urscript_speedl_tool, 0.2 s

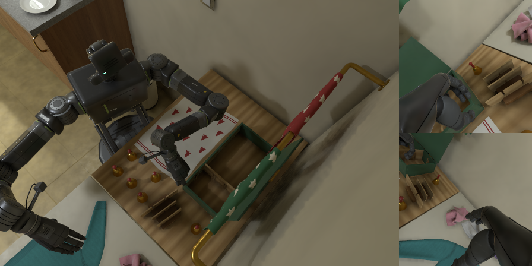R -382 990 69, 0 100 0, 90 0 -44, 96, tips 15 -12 123, 21 106 124, 4 106 125, -13 107 122, -28 104 102. L -25 1116 298, 0 100 0, -60 0 80, 24, tips 15 -27 125, 24 -66 125, 6 -66 125, -10 -40 66, -22 -39 60. Base. Camera 2052, 6 91 41, 100 -7 0

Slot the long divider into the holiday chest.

speedl(in_tool([0.000, 0.000, 0.000, 0.00, 0.00, 0.00]), a=5) # right
rq_move(0) # right
set_thumb([0.000, 0.000, 0.000]) # right
set_index([0.000, 0.000, 0.000]) # right
set_middle([0.000, 0.000, 0.000]) # right
set_ring([0.000, 0.000, 0.000]) # right
set_little([0.000, 0.000, 0.000]) # right
speedl(in_tool([0.166, -0.024, 0.061, 0.00, 0.00, 0.00]), a=5) # left
rq_move(191) # left
set_thumb([0.000, 0.000, 0.000]) # left
set_index([0.000, 0.000, 0.000]) # left
set_middle([0.000, 0.000, 0.000]) # left
set_ring([0.000, 0.000, 0.000]) # left
set_little([0.000, 0.000, 0.000]) # left
set_base([0.000, 0.000, 0.00])
